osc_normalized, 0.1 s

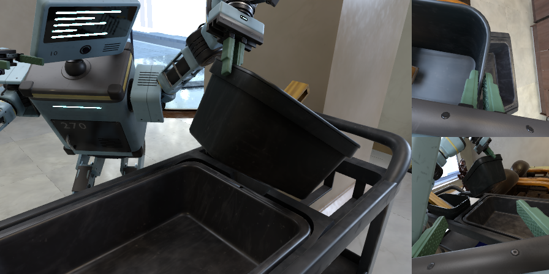R 395 -37 1188, 24 97 -7, 97 -23 10, 110. L 627 510 1236, 63 -9 -77, 37 -84 40, 9. Camera 1268 477 1372, -92 -2 -40, -3 100 3

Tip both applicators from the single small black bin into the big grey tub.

[0.000, 0.000, 0.000, 0.000, 0.000, 0.000, -1.00, 0.012, -0.134, 0.045, -0.086, -0.033, -0.047, 1.00]
